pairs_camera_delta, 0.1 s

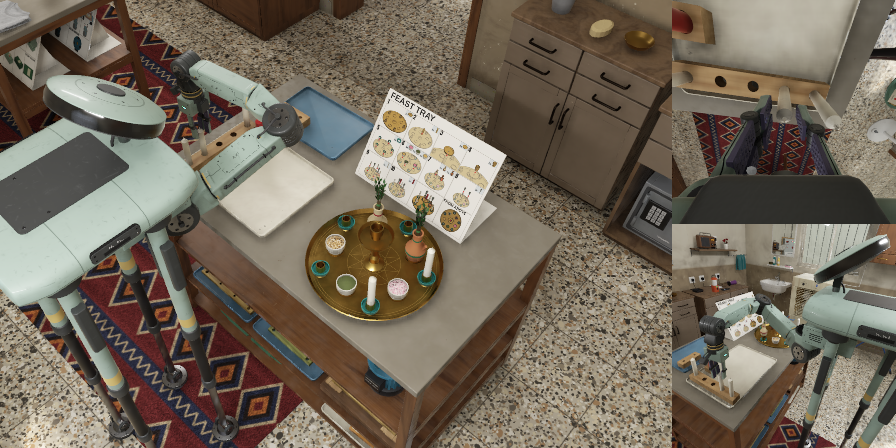R -426 -295 2088, -1 63 78, -57 64 -52, 31. Base. Camera 2377, 1 -63 -78

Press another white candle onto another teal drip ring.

position x=+0 y=+13 z=+15 rotation rx=+0.1 ry=-0.1 rz=+0.0 | base forward=+0 left=+0 turn_left=+0.0
